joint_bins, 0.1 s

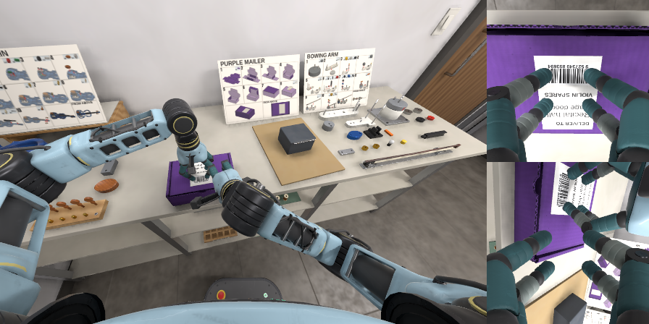R joints 27 6 -61 132 -5 -100 39, 396 65 153, 69 32 -65, 58 28 76, 30, tips 19 -23 131, 19 23 131, -19 23 131, -19 -23 131. L joints 78 43 -80 106 82 -94 -16, 458 150 102, 1 0 -100, -20 98 0, 30, tips 19 23 131, 19 -23 131, -19 -24 132, -19 24 132. Torso joints 703. Base. Head 0 50. Camera 130 1 548, 64 0 -77, 0 -100 0

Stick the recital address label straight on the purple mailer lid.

128 128 128 128 128 128 128 68 128 128 128 128 128 128 128 128 128 128 128 128 127 128 127 128 127 129 128 69 128 128 128 128 128 128 128 128 128 128 128 128 128 128 128 128 128 128
